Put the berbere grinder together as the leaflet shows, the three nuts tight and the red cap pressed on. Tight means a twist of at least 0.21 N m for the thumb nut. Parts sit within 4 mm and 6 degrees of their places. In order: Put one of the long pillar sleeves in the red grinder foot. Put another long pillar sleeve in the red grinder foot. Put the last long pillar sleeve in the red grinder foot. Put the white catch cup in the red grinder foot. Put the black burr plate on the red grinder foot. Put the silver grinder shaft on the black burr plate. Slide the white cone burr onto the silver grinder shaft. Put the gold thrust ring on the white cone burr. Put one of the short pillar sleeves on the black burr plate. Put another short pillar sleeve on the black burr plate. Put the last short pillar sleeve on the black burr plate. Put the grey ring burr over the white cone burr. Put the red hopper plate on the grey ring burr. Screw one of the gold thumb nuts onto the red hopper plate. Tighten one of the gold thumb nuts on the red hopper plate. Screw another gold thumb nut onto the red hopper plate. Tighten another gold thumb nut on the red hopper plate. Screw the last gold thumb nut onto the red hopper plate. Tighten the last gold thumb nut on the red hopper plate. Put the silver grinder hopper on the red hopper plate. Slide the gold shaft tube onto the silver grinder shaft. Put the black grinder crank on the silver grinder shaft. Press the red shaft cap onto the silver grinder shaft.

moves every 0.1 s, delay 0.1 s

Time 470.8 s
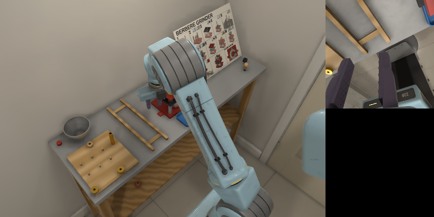C548 R495691422500600500590500544035e508590358

R474509469500482500500
R473509469500482500500
R473509469500482500500
R474510468500482500500
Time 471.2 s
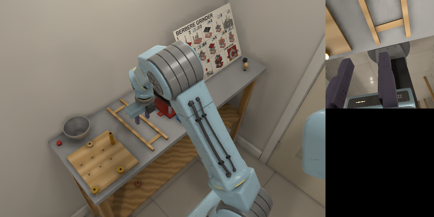C548 R483694408500600500575500567035e506588352

R473511468500481500500
R473511468500481500500
R474512469500482500500
R474512468500482500500
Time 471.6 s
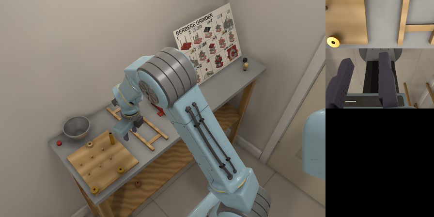C548 R471699394500600500553500585035e501588346

R474512469500482500500e490504493
R473512468499482500500
R474513469499482500500
R474514469500482500500
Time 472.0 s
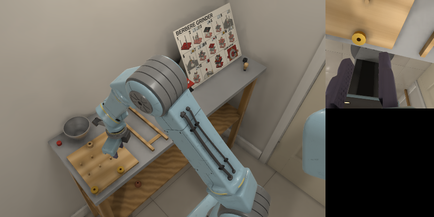C548 R460704380501600500527500596035e496590343

R473514468500482501500
R473514468500482501500
R474515469500482500500
R477515472500484500500
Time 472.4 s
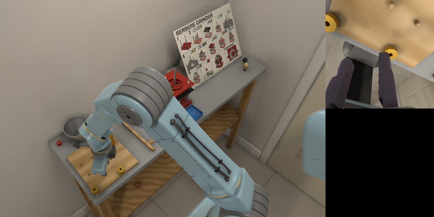C548 R448711366500600500500500600035e489594338

R480514476500486500500
R486513483500490500500
R490511489500494500500
R496506495500497500500
